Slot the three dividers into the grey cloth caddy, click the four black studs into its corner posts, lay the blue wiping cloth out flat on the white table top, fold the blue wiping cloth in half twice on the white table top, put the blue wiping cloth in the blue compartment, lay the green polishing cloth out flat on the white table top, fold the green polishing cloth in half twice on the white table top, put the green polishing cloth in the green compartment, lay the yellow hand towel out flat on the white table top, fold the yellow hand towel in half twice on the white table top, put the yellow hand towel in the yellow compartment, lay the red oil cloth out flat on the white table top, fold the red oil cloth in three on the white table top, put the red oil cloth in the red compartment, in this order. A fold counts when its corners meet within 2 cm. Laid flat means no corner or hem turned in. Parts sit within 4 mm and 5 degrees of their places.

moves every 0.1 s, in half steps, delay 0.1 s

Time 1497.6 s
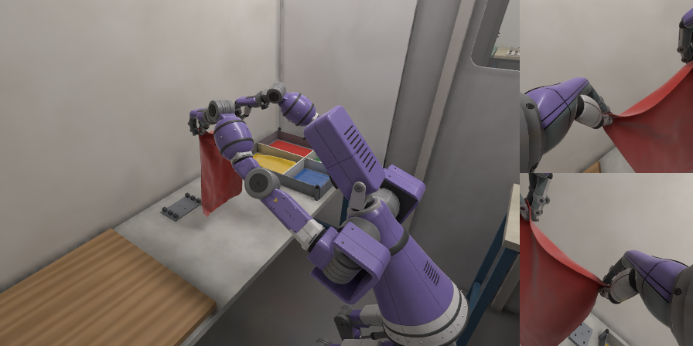C532 R472635577463591517417459537000t516543623i521555625m504550625r487548621e569643543 L439629534472591529563541433000t513459625i520450625m504449626r487453621e499636451

hold
L500500500 B501500500
B510500500
B525500500
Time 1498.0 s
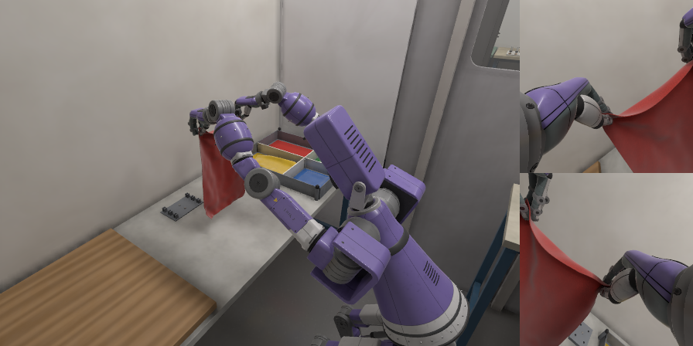C532 R472635577463591517417459537000t516543623i521555625m504550625r487548621e569643543 L439628534472591530563541434000t513459625i520450625m504449626r487453621e499637451

B541500501
R490510508 B550501501
B552501501
B546500500
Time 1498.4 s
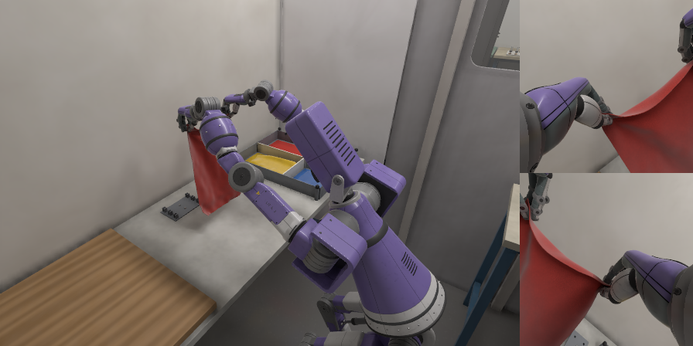C532 R456635588463591517417459537000t516543623i521555625m504550625r487548621e557643552 L423629545472591529563540434000t513459625i520450625m504449626r487453621e486637460

B534500500
B519500500
hold
hold
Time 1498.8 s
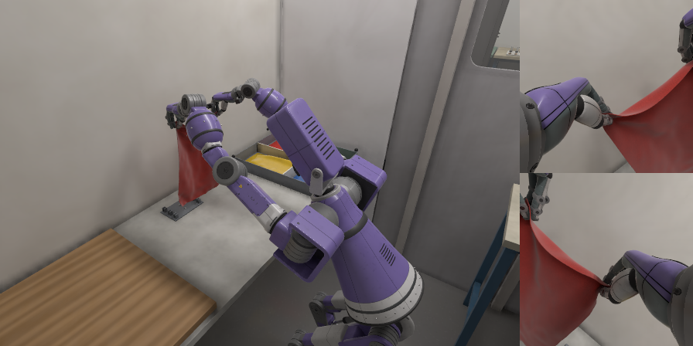C532 R445636596463591517416459537000t516543623i521555625m504550625r487548621e544643561 L412629553472592529563540434000t513459625i520450625m504449626r487453621e474636469

hold
hold
hold
hold
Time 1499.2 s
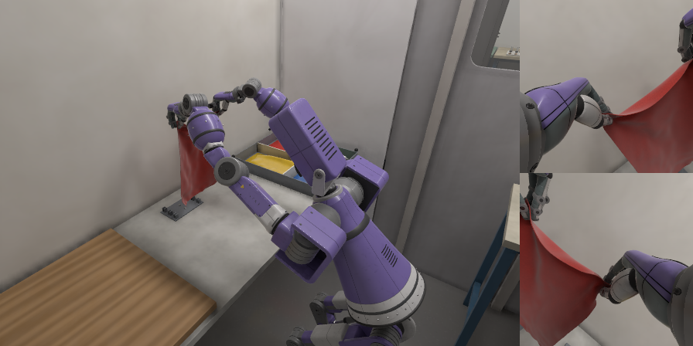C532 R447635595463591517417459537000t516543623i521555625m504550625r487548621e544643561 L414629552472591529563541434000t513459625i520450625m504449626r487453621e474636468

hold
hold
hold
hold
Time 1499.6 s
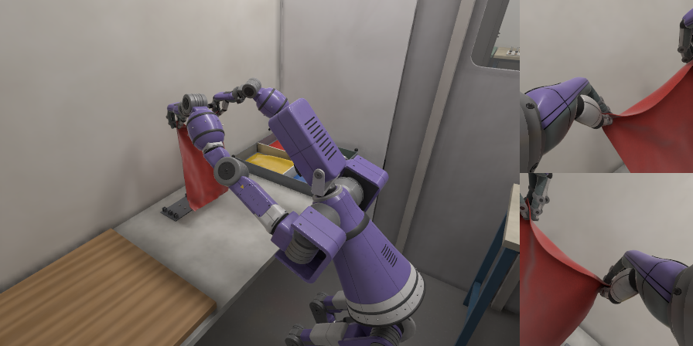C532 R447635595463591517417459537000t516543623i521555625m504550625r487548621e544643561 L414629552472591529563541434000t513459625i520450625m504449626r487453621e474637468

hold
hold
hold
hold
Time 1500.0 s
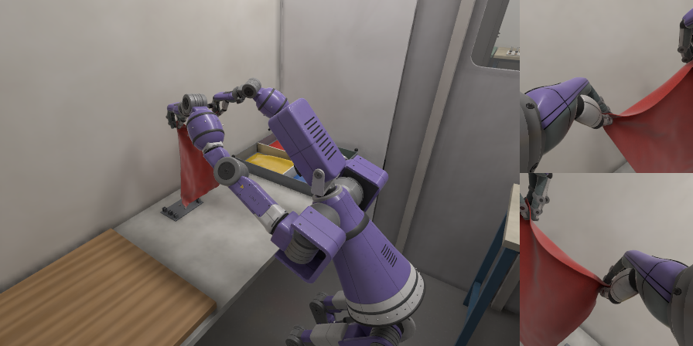C532 R447635595463591517417459537000t516543623i521555625m504550625r487548621e544643561 L413629552472591529563541434000t513459625i520450625m504449626r487453621e474637468

hold
hold
hold
hold
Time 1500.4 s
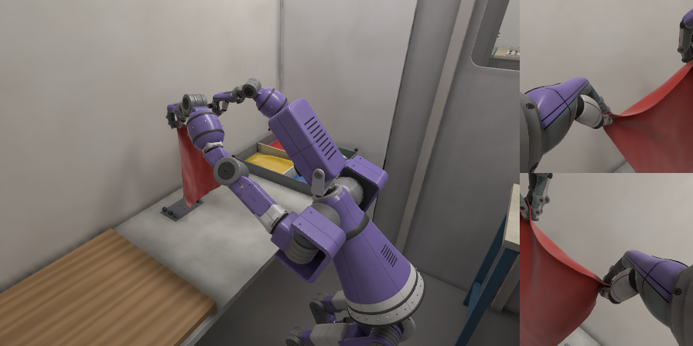C532 R447635595463591517417459537000t516543623i521555625m504550625r487548621e544643561 L413629552472591529563541434000t513459625i520450625m504449626r487453621e474637468

hold
hold
hold
hold
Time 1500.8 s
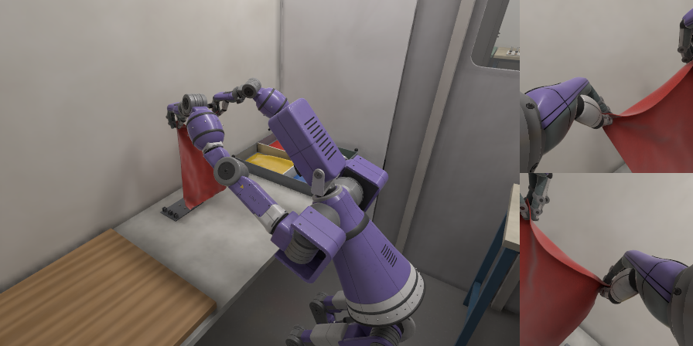C532 R447635595463591517417459537000t516543623i521555625m504550625r487548621e544643561 L413629552472591529563541434000t513459625i520450625m504449626r487453621e474637468

hold
hold
hold
hold
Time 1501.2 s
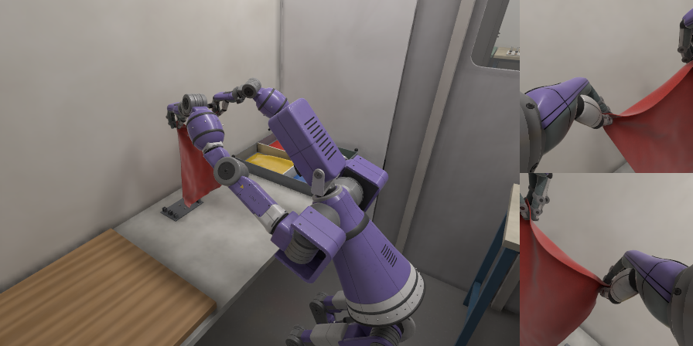C532 R447635595463591517417459537000t516543623i521555625m504550625r487548621e544643561 L413629552472591529563541434000t513459625i520450625m504449626r487453621e474637468

hold
hold
hold
hold
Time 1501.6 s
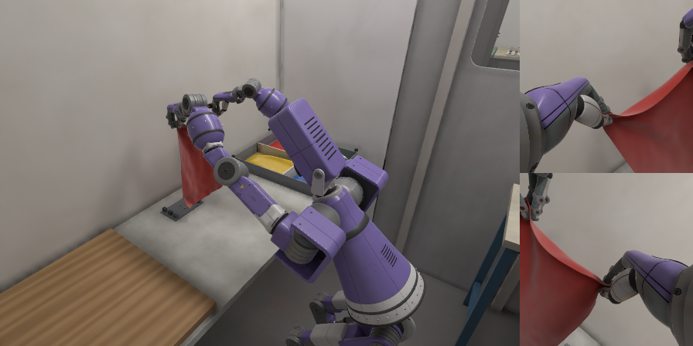C532 R447635595463591517417459537000t516543623i521555625m504550625r487548621e544643561 L413629552472591529563541434000t513459625i520450625m504449626r487453621e474637468

R502504498 L502504500
R503510497 L504508499
R507516496 L505512497
R509520494500498500500 L507514496
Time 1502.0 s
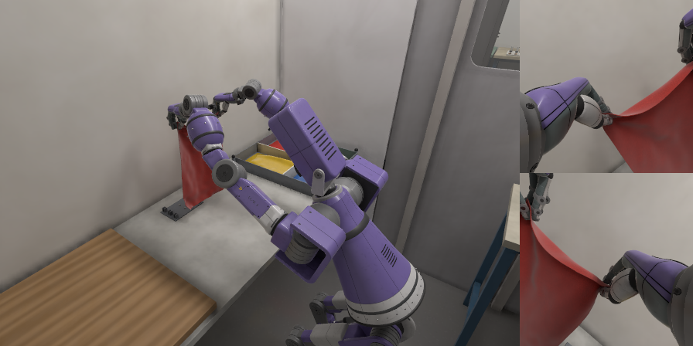C532 R447636595463591517417459537000t516543623i521555625m504550625r487548621e545644562 L414630551472591529563541434000t513459625i520450625m504449626r487453621e472638468

R510522492 L512516497500502500500
R510522492 L512516497
R510520492500498500500 L512516497
R512522491 L511516495
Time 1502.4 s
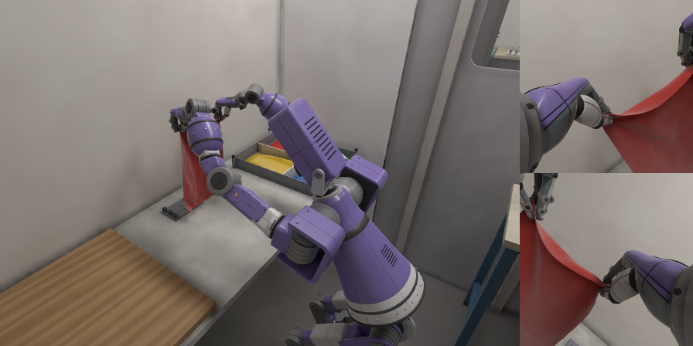C532 R449641593462591517416459536000t516543623i521555625m504550625r487548621e549648566 L416633551472591530562541433000t513459625i520450625m504449626r487453621e468644466

R512520489498498498500 L513512493
R514518489498498498500 L512512491
R515520486 L512510489
R516520488500498500500 L512512489
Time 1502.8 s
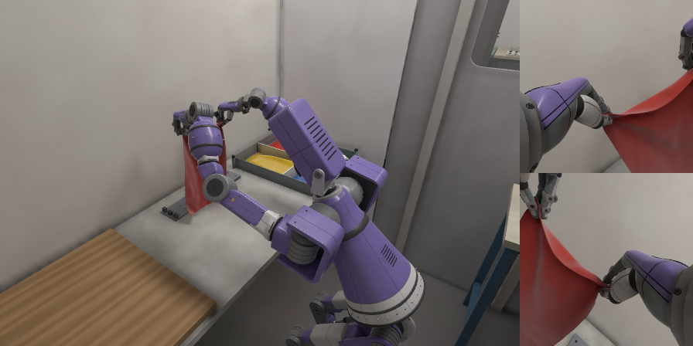C532 R452645590462591516416459535000t516543623i521555625m504550625r487548621e553651569 L419636549472591530562541433000t513459625i520450625m504449626r487453621e464649463

R516520488 L514510489
R516520488500498500500 L514510491
R518518488500498500500 L514510491
R516516488 L514510491
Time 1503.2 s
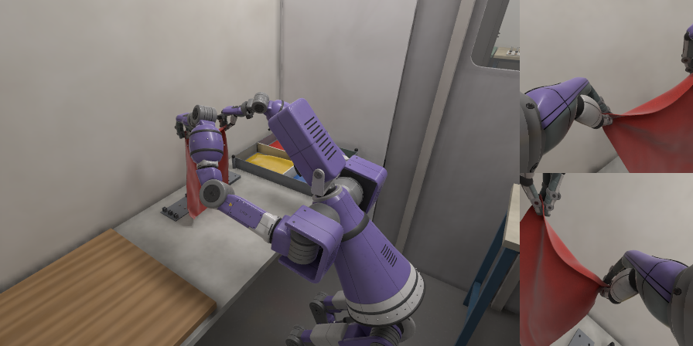C532 R456650588462591516415459534000t516543623i521555625m504550625r487548621e558655572 L422638547472591530562541433000t513459625i520450625m504449626r487453621e462653461

R512514491500498498500 L513506493
R508512492 L509504496
hold
R502502500
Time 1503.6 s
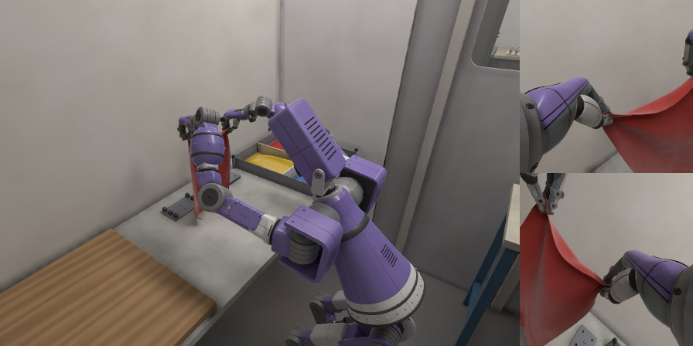C532 R458653586462591515415459533000t516543623i521555625m504550625r487548621e561657573 L424640546472591530562541433000t513459625i520450625m504449626r487453621e460655459

hold
L500500500
hold
hold
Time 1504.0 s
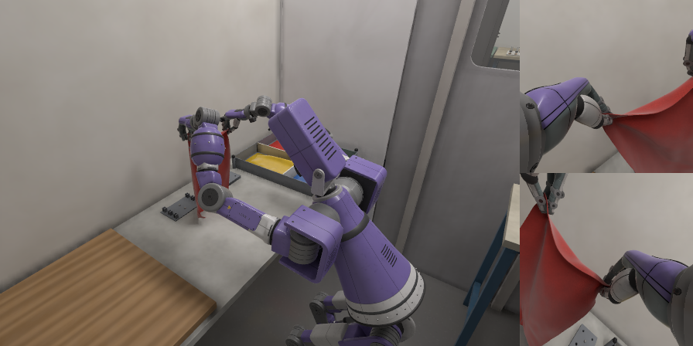C532 R458653586462591515415460533000t516543623i521555625m504550625r487548621e562657573 L424640546472591530562541433000t513459625i520450625m504449626r487453621e460656459

hold
hold
hold
hold
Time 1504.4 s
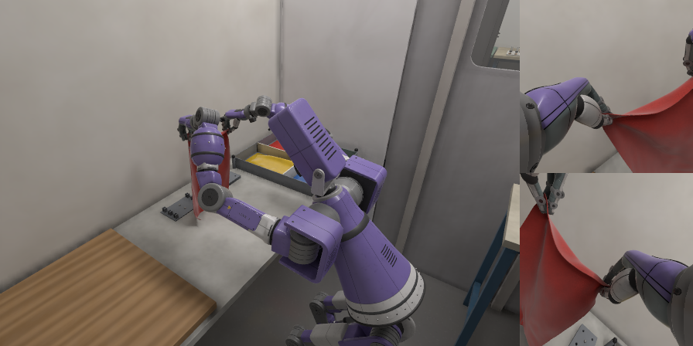C532 R458653586462591515415460533000t516543623i521555625m504550625r487548621e562657573 L424640546472591530562541433000t513459625i520450625m504449626r487453621e460656459

hold
hold
hold
hold
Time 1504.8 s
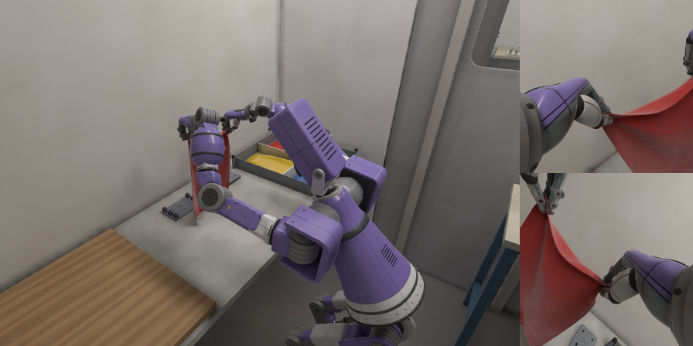C532 R458653586462591515415460533000t516543623i521555625m504550625r487548621e562657573 L424640546472591530562541433000t513459625i520450625m504449626r487453621e460656459

hold
hold
hold
hold
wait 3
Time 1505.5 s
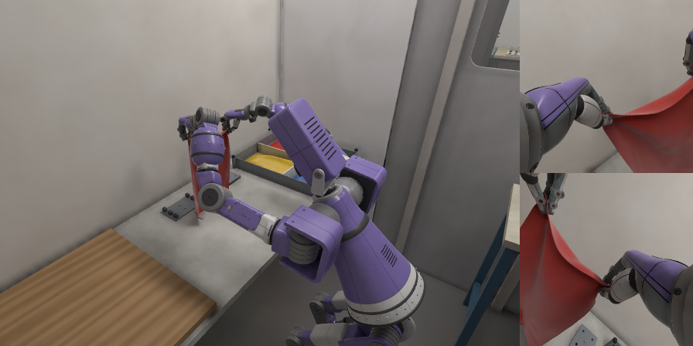C532 R458653586462591515415460533000t516543623i521555625m504550625r487548621e562657573 L424640546472591530562541433000t513459625i520450625m504449626r487453621e460656459

hold
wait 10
R503504497500498500500 L505502497
R509506496500496500500 L511504493
R513510495500494500500 L518510490
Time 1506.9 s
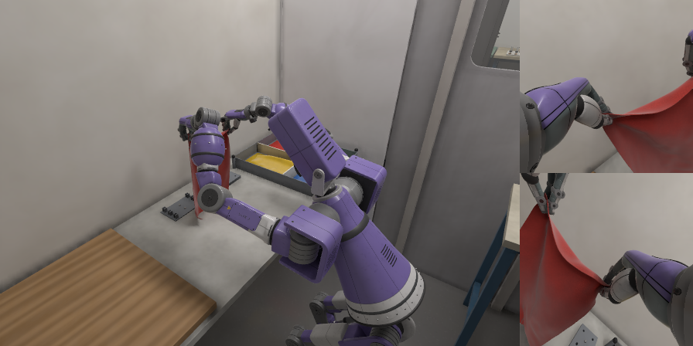C532 R459653586462591515414460532000t516543623i521555625m504550625r487548621e562657573 L425640545472591530562541433000t513459625i520450625m504449626r487453621e460656459

R517512492500492500500 L522512487
R518512490498492500500 L524512487
R518512490498492500500 L524514487
R518514490500492500500 L524512487
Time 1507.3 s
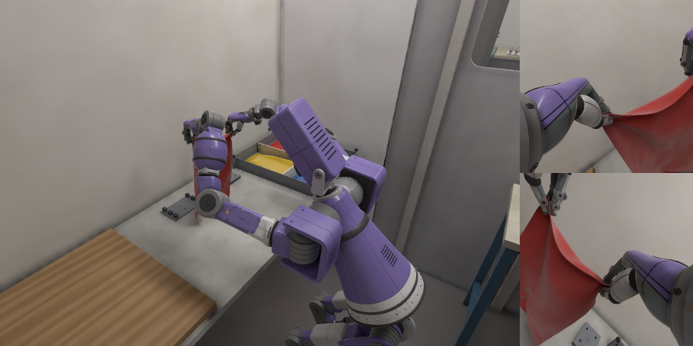C532 R463656584461591512413459528000t516543623i521555625m504550625r487548621e566660575 L430642542472591530562541433000t513459625i520450625m504449626r487453621e459659457

R518514490500492500500 L524510487
R518514490500492500500 L524510487
R519514492500492500500 L524510487
R515510493500494500500 L520508489e496504491
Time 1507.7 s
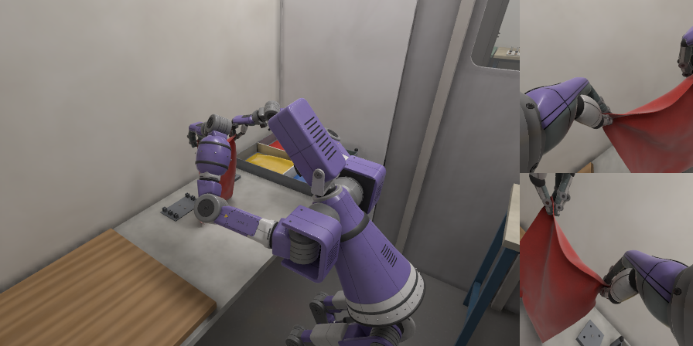C532 R467659581461591510411459522000t516543623i521555625m504550625r487548621e571662576 L435645539472591530562541433000t513459625i520450625m504449626r487453621e457663455

R511506495500496500500 L517504492
hold
R500504500 L502502498
hold
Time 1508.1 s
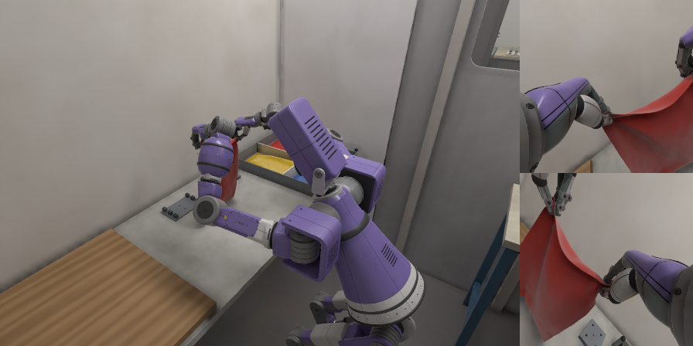C532 R468660580460591509411459520000t516543623i521555625m504550625r487548621e574663576 L438646538472591530562541433000t513459625i520450625m504449626r487453621e457664454

R500500500
hold
hold
hold
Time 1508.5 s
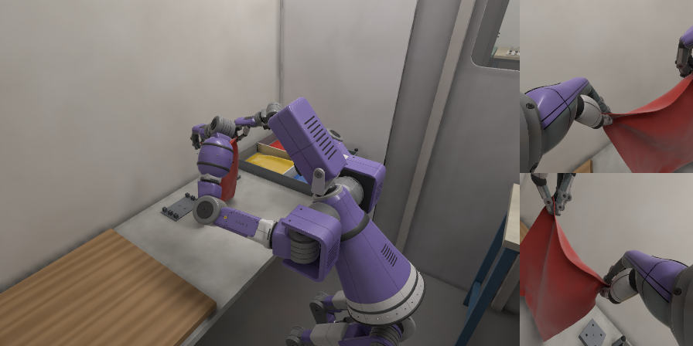C532 R468660580460591509411459520000t516543623i521555625m504550625r487548621e574663576 L438646538472591530562541433000t513459625i520450625m504449626r487453621e456664453

hold
R502498500
hold
R500500500
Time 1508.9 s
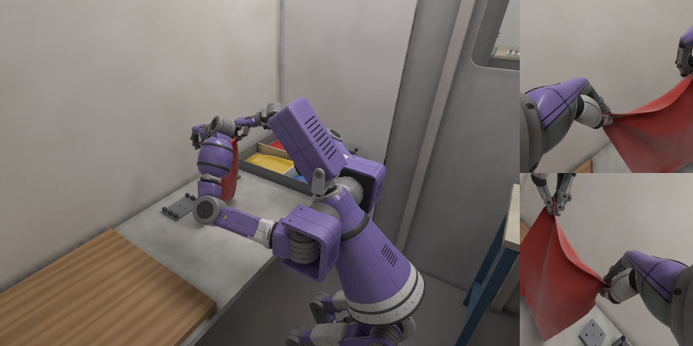C532 R469660580460591509411459520000t516543623i521555625m504550625r487548621e574663576 L438646538472591530562541433000t513459625i520450625m504449626r487453621e456664453

hold
hold
hold
hold
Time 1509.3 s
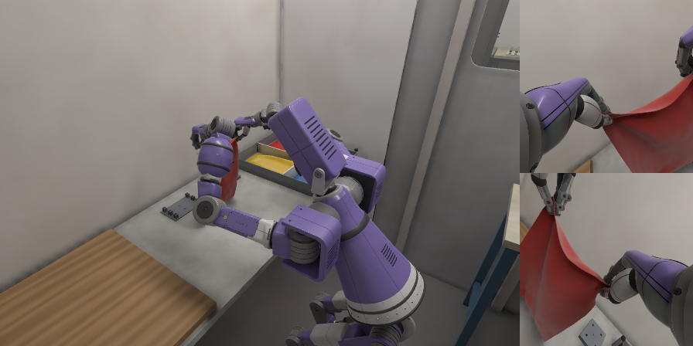C532 R468660580460591509411459520000t516543623i521555625m504550625r487548621e574663576 L438646538472591530562541433000t513459625i520450625m504449626r487453621e456664453

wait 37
R500498500 L500498500
R503490497 L502494498
R507480494500502502500 L505490495502500502500
R510466492501504506500 L508484490505500503500
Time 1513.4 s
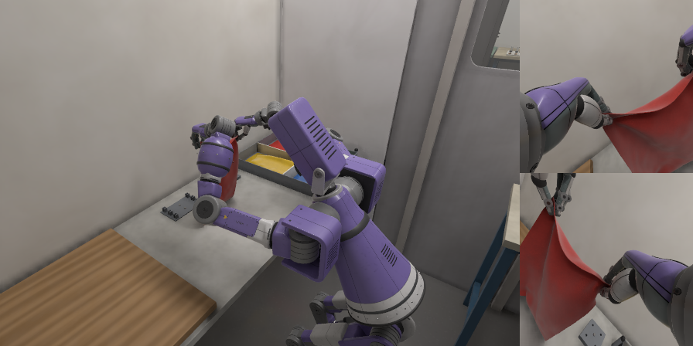C532 R469659580460591509411459520000t516543623i521555625m504550625r487548621e574663576 L438645538472591530562541433000t513459625i520450625m504449626r487453621e457663454

R514456489502506508500 L509480486505500505500
R516452488501506506500 L511480485505500505500
R516452488501506506500 L511482487505500505500
R514454489502506508500 L511482487505500505500
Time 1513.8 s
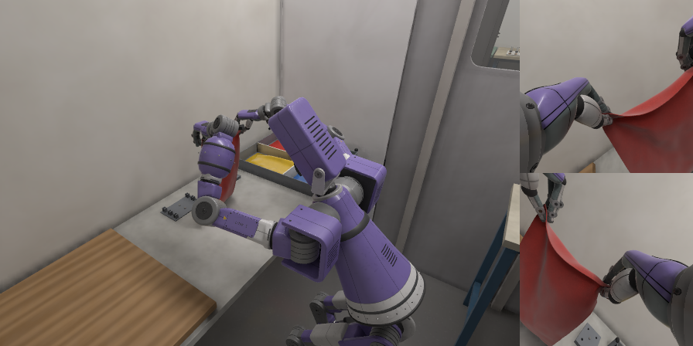C532 R472649578456589512414454524000t516543623i521555625m504550625r487548621e575660576 L440641535469589534561546435000t513459625i520450625m504449626r487453621e456663452

R516456488501506506500 L511482485505500505500
R519454485503506505500 L513484485505500505500
R521456483504506507500 L515486484505500505500
R528460479502506510500 L522484481506500507500
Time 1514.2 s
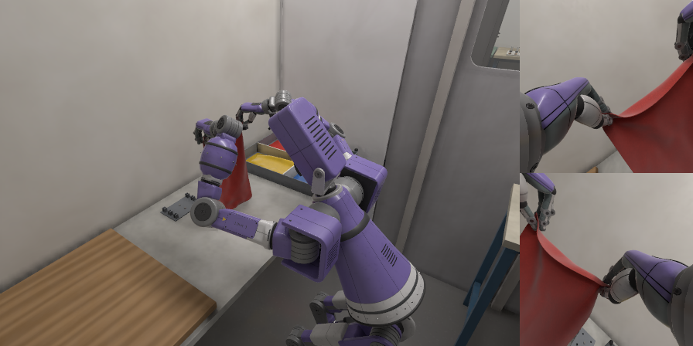C532 R475639575452586516418450526000t516543623i521555625m504550625r487548621e576656576 L443637532465586537559551437000t513459625i520450625m504449626r487453621e455663450

R534470478503506512500 L532484477508500508500
R538480475505504515500 L537486471510500510500
R541488472505502515500 L540490467512500510500e491506477
R542496470505502515500 L540494467512500510500
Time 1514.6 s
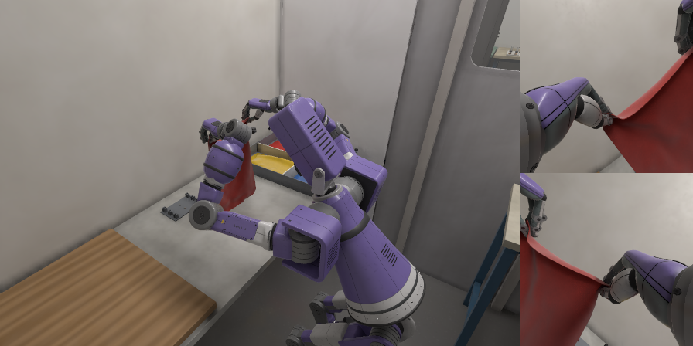C532 R483633570444581520424441528000t516543623i521555625m504550625r487548621e581655576 L449634527460581543555559441000t513459625i520450625m504449626r487453621e454664448

R542500470505502515500 L541496470510500510500
R534498476505502511500 L534498476508500508500
R523498483504502507500 L525500482506500507500
R510498490 L510500492
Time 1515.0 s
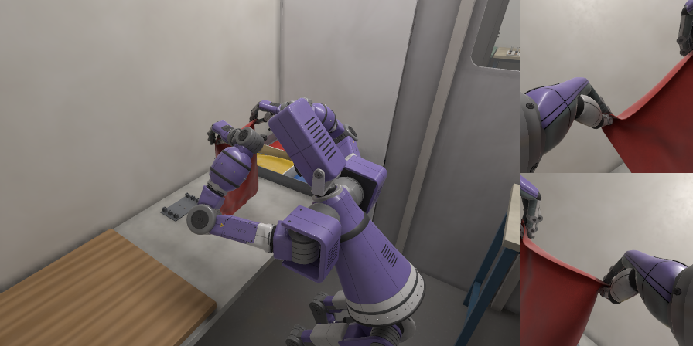C532 R490632565437574525431433527000t516543623i521555625m504550625r487548621e590658576 L457633521454574549550567446000t513459625i520451625m504450626r487453621e453665444

hold
hold
B499500500
B492500500
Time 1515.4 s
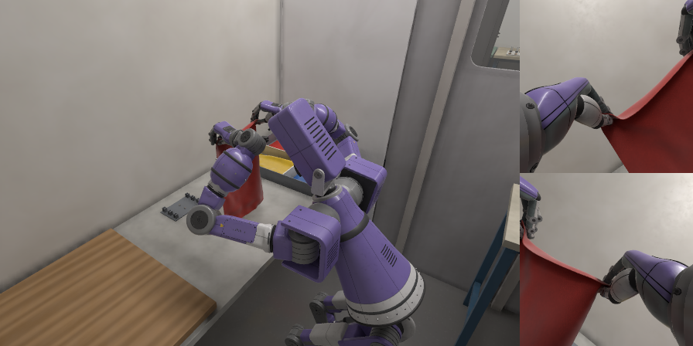C532 R491632564437573525432432527000t516543623i521555625m504550625r487548621e591658576 L458633520453573550550568446000t513459625i520451625m504450626r487453621e453665444

B479500500
B464500499
B452500499
B451501499
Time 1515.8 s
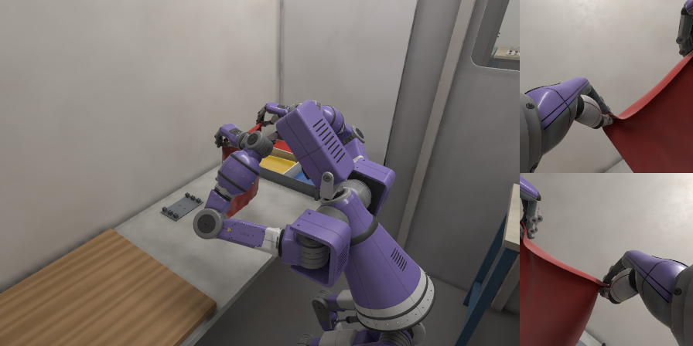C532 R500632558437573525432432527000t516543623i521555625m504550625r487548621e598658571 L467633514454574549550568446000t513459625i520451625m504450626r487453621e460665439

B457501500
B471500500
B488500500
hold
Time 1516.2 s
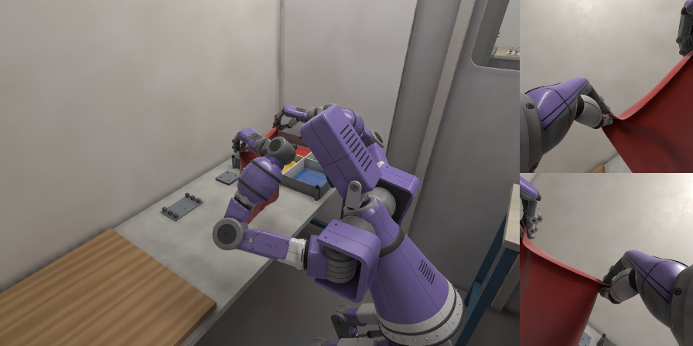C532 R514632547437573525432432526000t516543623i521555625m504550625r487548621e613658560 L481632503453573550550568446000t513459625i520451625m504450626r487453621e474665428

hold
hold
hold
hold
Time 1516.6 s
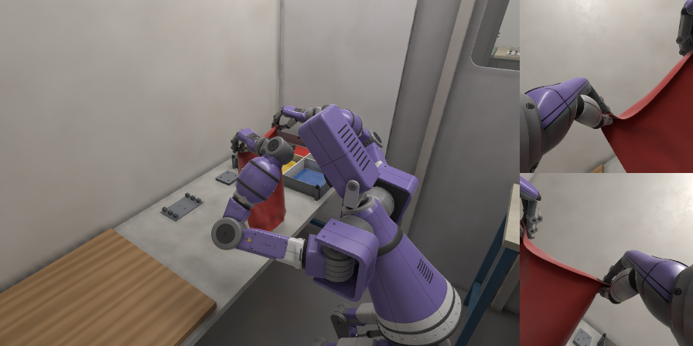C532 R513632548437573525432432527000t516543623i521555625m504550625r487548621e613658560 L480633504454573550550568446000t513459625i520451625m504450626r487453621e474665428

hold
hold
hold
hold
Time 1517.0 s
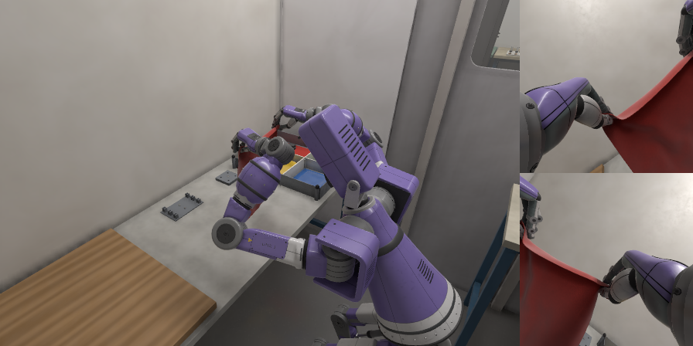C532 R513632548437573525432432527000t516543623i521555625m504550625r487548621e613658560 L480633504454573550550568446000t513459625i520451625m504450626r487453621e475665428

hold
hold
hold
hold
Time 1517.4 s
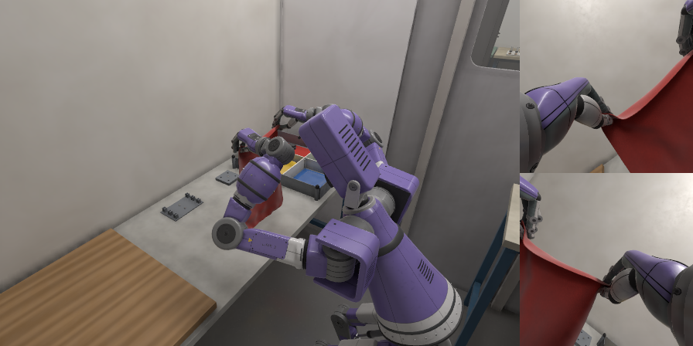C532 R513632548437573525432432527000t516543623i521555625m504550625r487548621e613658560 L480633504454573550550568446000t513459625i520451625m504450626r487453621e475665428

hold
hold
hold
hold
